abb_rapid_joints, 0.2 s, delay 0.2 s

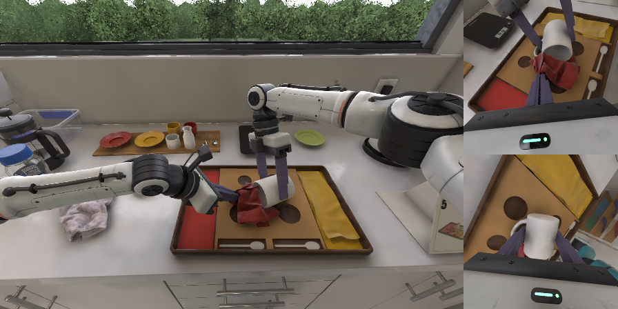R joints 96 10 -108 52 114 -105 106, 495 -144 55, -41 -14 -90, -83 -36 43, 78. L joints 77 37 -90 112 62 -45 24, 488 -25 41, 35 -59 -72, -85 -52 2, 2. Torso joints 334. Base. Head -3 39. Camera 156 -5 464, 78 -4 -63, -5 -100 0
T_ROB_R: MoveAbsJ [95.7,10.4,-107.9,51.6,113.6,-104.6,106.5], vmax, fine, tool0;
T_ROB_R: g_MoveTo 77.8;
T_ROB_L: MoveAbsJ [76.8,37.3,-89.8,112.2,61.9,-45.3,24.0], vmax, fine, tool0;
T_ROB_L: g_MoveTo 1.9;
Set_torso [333.7];
Set_base [0.0,0.0,0.0];
Set_head [-3.0,39.0];

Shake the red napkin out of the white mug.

T_ROB_R: MoveAbsJ [95.8,11.0,-108.3,51.3,112.8,-104.8,107.0], vmax, fine, tool0;
T_ROB_R: g_MoveTo 67.8;
T_ROB_L: MoveAbsJ [77.0,39.1,-89.9,113.5,62.3,-46.0,23.7], vmax, fine, tool0;
T_ROB_L: g_MoveTo 0.4;
Set_base [-0.1,0.1,0.0];
